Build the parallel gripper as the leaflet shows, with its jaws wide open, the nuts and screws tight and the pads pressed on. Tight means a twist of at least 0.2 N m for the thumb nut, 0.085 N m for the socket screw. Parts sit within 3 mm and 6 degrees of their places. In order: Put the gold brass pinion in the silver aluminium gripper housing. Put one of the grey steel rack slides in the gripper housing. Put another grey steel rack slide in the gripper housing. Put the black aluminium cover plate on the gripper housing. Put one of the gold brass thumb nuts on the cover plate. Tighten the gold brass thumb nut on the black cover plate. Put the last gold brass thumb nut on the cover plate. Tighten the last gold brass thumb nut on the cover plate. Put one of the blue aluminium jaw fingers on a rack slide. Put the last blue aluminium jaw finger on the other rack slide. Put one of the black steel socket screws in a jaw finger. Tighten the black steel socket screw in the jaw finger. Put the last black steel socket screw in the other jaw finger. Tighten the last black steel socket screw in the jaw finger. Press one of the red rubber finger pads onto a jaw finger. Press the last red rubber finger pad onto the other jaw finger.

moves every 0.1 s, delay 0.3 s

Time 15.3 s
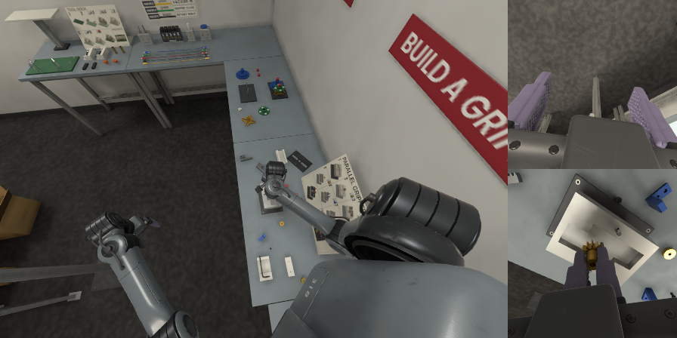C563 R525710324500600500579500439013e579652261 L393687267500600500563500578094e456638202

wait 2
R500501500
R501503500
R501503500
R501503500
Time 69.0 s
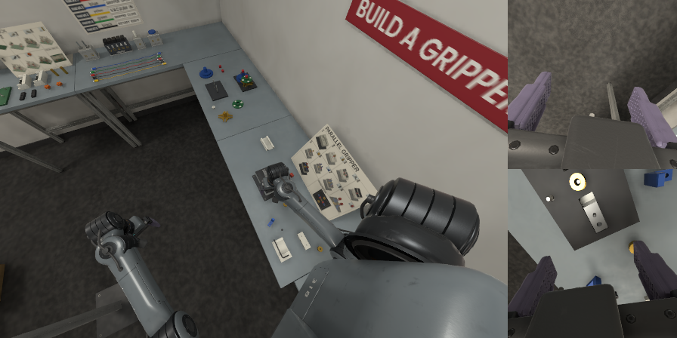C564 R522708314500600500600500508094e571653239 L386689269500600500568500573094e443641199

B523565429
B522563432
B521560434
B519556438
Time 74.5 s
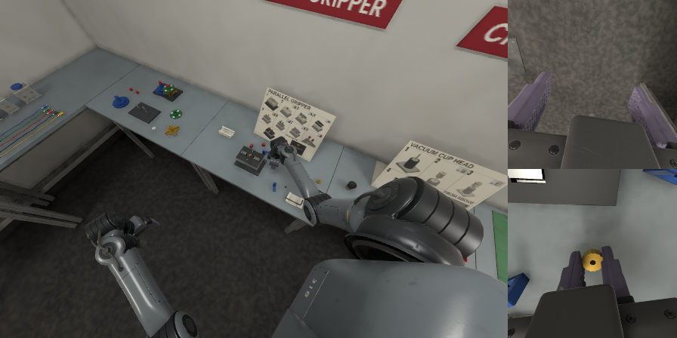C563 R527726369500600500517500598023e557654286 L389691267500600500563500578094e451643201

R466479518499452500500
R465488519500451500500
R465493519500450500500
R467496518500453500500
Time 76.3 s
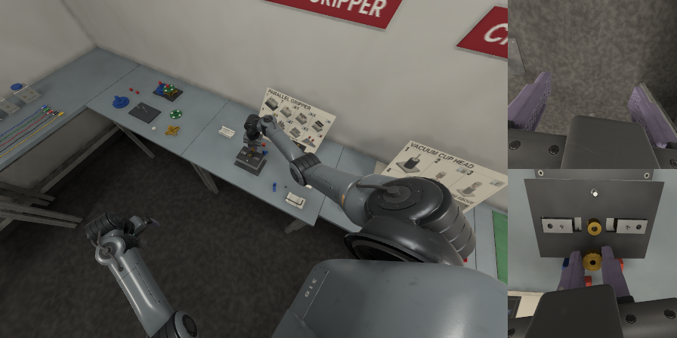C563 R498712385500600500404500529023e545636316 L389691267500600500563500578094e451643201

R500504500
R500504500
R500503500
hold
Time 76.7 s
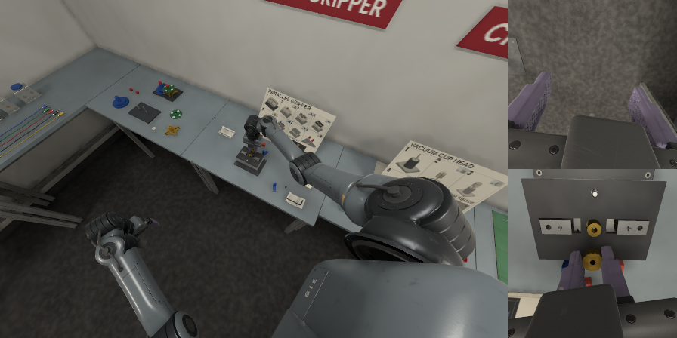C563 R498714385500600500404500530023e544636316 L389691267500600500563500578094e451643201

hold
R500501500500514500500
R500501500500530500500e497509488
R500501500500544500500
R500501500500553500500
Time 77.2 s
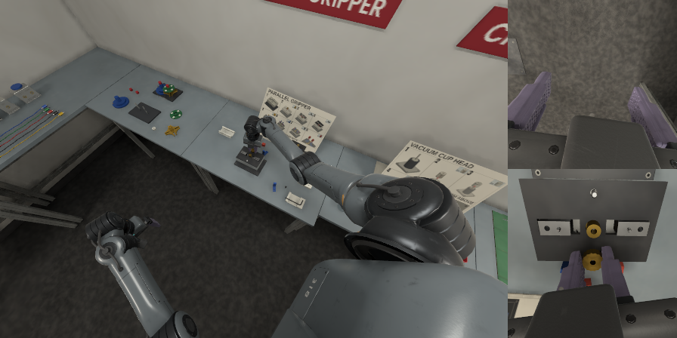C563 R498714385500600500405500532023e544636315 L389691267500600500563500578094e451643201

R500501500500556500500
R500501500500557501500
R500501500500557501500
R500501500500557500500
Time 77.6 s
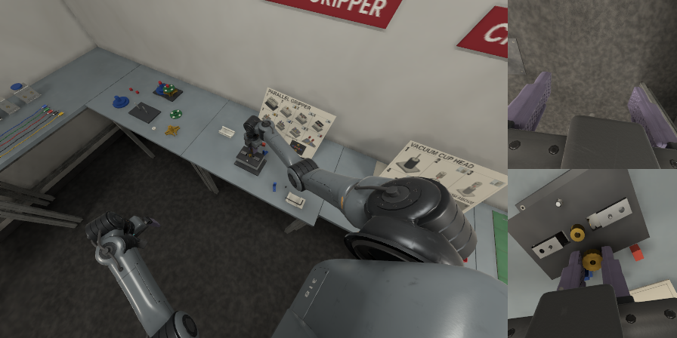C563 R498714385500600500448500585023e542640310 L389691267500600500563500578094e451643201

R500500500500557500500
R500500500500557500500
R500500501500557500500
R500500501500557500500
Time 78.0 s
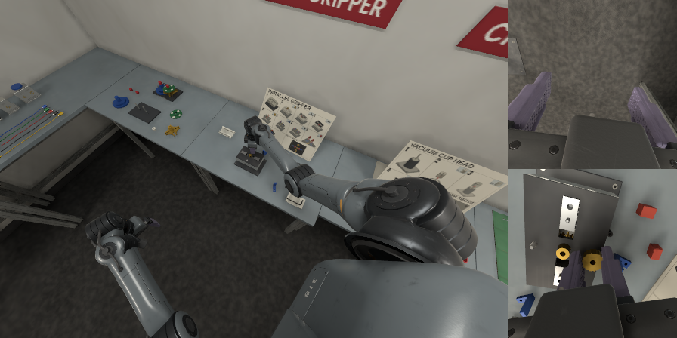C563 R498714385500600500540500592023e538641306 L389691267500600500563500578094e451643201

R500500500501557500500
R500500500501557500500
R500500500500557501500e481488505
R500500500500557501500
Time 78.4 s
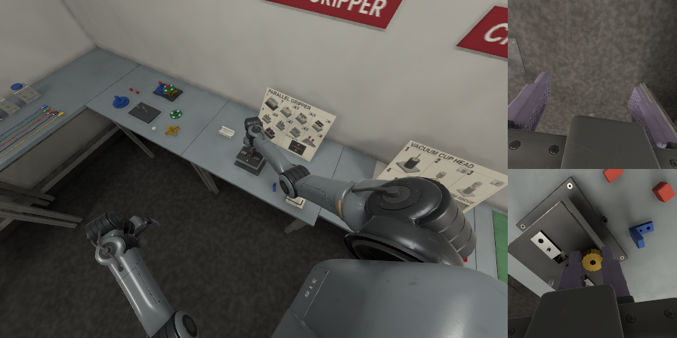C563 R498714385500600500592500540023e533640306 L389691267500600500563500578094e451643201

R500500500500557500500
R500500500500557500500
R500500500500557501500
R501500500501557501500
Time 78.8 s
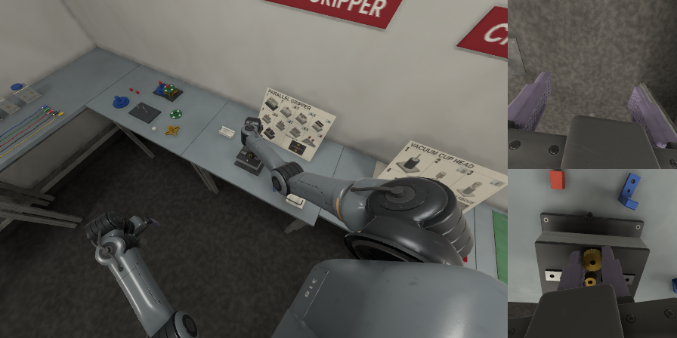C563 R498714385500600500585500447023e525634308 L389691267500600500563500578094e451643201

R500500500500557500500
R500500500500556500500
R500500500500556500500
R500500500500555500500
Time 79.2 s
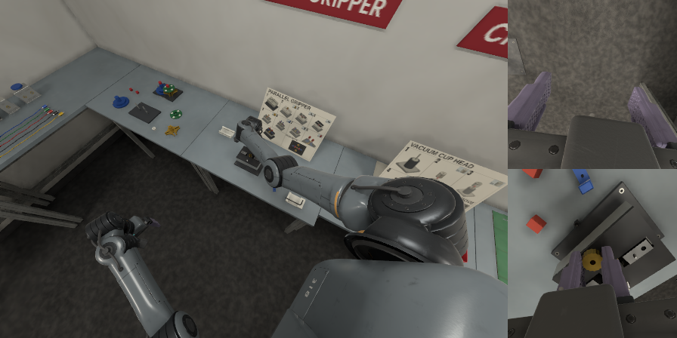C563 R498714385500600500525500403023e519627312 L389691267500600500563500578094e451643201

R500500500500547500500
R500500500500535500510
R500500500500520500506
hold
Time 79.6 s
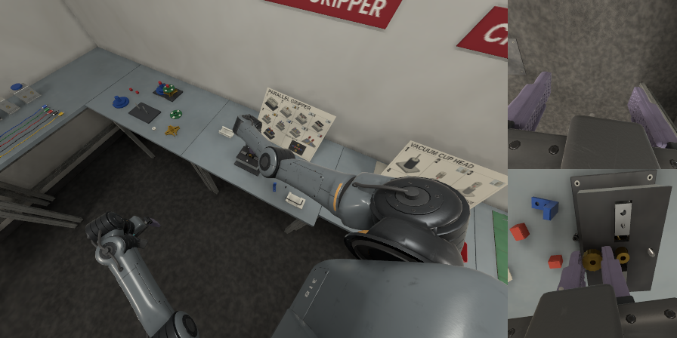C563 R498714385500600500445500417023e517621315 L389692267500600500563500578094e451643201

hold
R500500500500497500500
R500500500500485500500
R500500501500471500500
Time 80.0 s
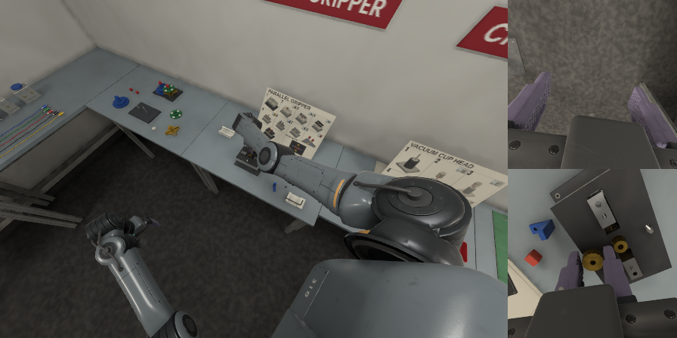C563 R498714385500600500426500433029e516620316 L389691267500600500563500578094e451643201

R500500501500457500500
R500500501500447500500e506515491
R500500500500444500500
R500501499500443500500
